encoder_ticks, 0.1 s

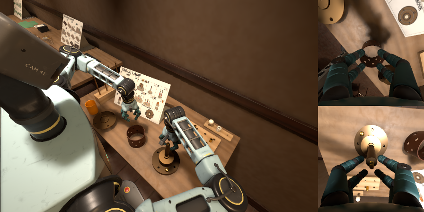R joints 70 23 -87 100 -109 88 150, 413 -24 187, 0 0 -100, -29 96 0, 28, tips 18 -22 131, 19 22 131, -19 16 129, -19 -16 129. L joints 84 72 -107 133 -107 75 46, 336 241 190, 0 0 -100, 96 -30 0, 27, tips 19 22 131, 19 -21 131, -19 -21 131, -19 21 131. Torso joints 789. Base. Camera 132 -285 857, 42 55 -72, 81 -59 2
2841,2306,1055,3188,805,3049,3759,28,18,-22,131,19,22,131,-19,16,129,-19,-16,129,3006,2870,833,3562,829,2901,2573,27,19,22,131,19,-21,131,-19,-21,131,-19,21,131,789,0,0,2048

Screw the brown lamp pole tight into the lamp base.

2869,2288,1022,3188,820,3032,3412,29,18,-22,131,19,23,131,-19,21,131,-19,-21,131,3006,2870,833,3562,829,2901,2573,27,19,22,131,19,-22,131,-19,-21,131,-19,21,131,789,0,0,2048
